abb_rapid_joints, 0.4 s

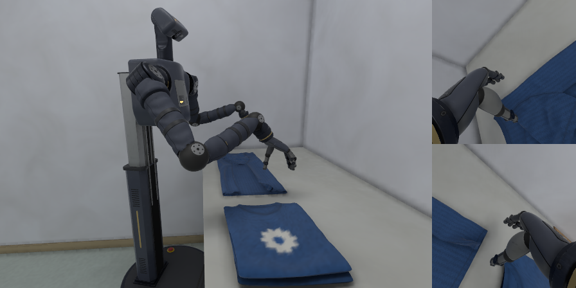R joints 39 23 -53 103 22 -79 40, 548 -53 133, 0 0 -100, 96 26 0, 93, tips 15 -7 124, 21 101 126, 4 101 125, -12 101 122, -28 100 104. L joints -15 46 23 115 45 -78 12, 413 464 139, -11 -2 -99, -98 -16 12, 95, tips 15 8 124, 21 -102 126, 4 -103 126, -13 -103 122, -28 -102 104. Torso joints 802. Base. Camera 483 -986 447, -20 95 -23, 98 21 -2
T_ROB_R: MoveAbsJ [39.1,23.0,-52.7,102.9,21.7,-78.9,40.3], vmax, fine, tool0;
T_ROB_R: g_MoveTo 93.0;
T_ROB_R: Set_thumb [15.1,-7.2,124.1];
T_ROB_R: Set_index [20.7,100.8,125.7];
T_ROB_R: Set_middle [4.1,100.9,124.8];
T_ROB_R: Set_ring [-12.3,101.0,121.5];
T_ROB_R: Set_little [-27.8,100.4,104.3];
T_ROB_L: MoveAbsJ [-14.7,45.6,22.9,114.5,44.6,-78.5,11.8], vmax, fine, tool0;
T_ROB_L: g_MoveTo 95.3;
T_ROB_L: Set_thumb [14.9,8.1,124.2];
T_ROB_L: Set_index [21.2,-101.7,125.5];
T_ROB_L: Set_middle [3.8,-102.5,125.7];
T_ROB_L: Set_ring [-12.7,-102.7,121.9];
T_ROB_L: Set_little [-27.8,-101.5,103.8];
Set_torso [802.0];
Set_base [0.0,0.0,0.0];

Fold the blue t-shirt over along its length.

T_ROB_R: MoveAbsJ [39.0,23.0,-52.7,103.0,21.7,-79.0,40.3], vmax, fine, tool0;
T_ROB_R: g_MoveTo 93.5;
T_ROB_R: Set_thumb [15.1,-7.2,124.0];
T_ROB_R: Set_index [20.8,101.1,125.4];
T_ROB_R: Set_middle [4.0,100.7,124.8];
T_ROB_R: Set_ring [-12.2,100.6,122.1];
T_ROB_R: Set_little [-27.7,100.5,104.3];
T_ROB_L: MoveAbsJ [-11.3,45.6,17.9,116.5,43.4,-78.1,12.4], vmax, fine, tool0;
T_ROB_L: Set_thumb [14.9,7.7,124.6];
T_ROB_L: Set_index [21.2,-101.0,125.7];
T_ROB_L: Set_middle [3.2,-103.2,125.3];
T_ROB_L: Set_ring [-12.6,-102.8,121.9];
T_ROB_L: Set_little [-27.6,-101.7,104.1];
Set_base [0.1,0.0,0.0];
